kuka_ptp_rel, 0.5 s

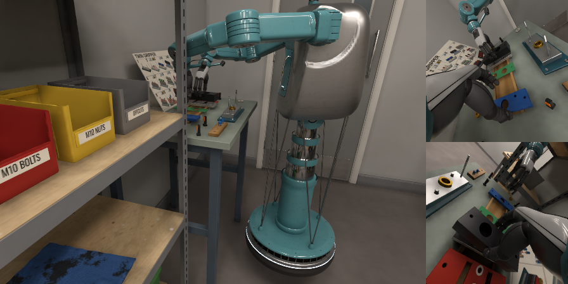R joints 63 37 -62 85 85 -63 -37, 523 -134 926, 1 -1 -100, 28 96 0, 51, tips 16 13 124, 24 79 125, 6 79 125. L joints 93 37 -103 78 123 -50 -55, 534 135 962, -1 -2 -100, -15 99 -2, 69, tips 15 -5 124, 21 -89 126, 4 -89 125. Torso joints 342. Base. Camera 286 1223 1210, 11 -92 -37, -99 -13 3

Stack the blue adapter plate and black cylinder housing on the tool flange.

R: GRIP(35.0)
L: PTP_REL {A1 -5.24, A2 -9.49, A3 3.83, A4 -14.77, A5 2.59, A6 -7.94, A7 -13.45}
L: GRIP(69.7)
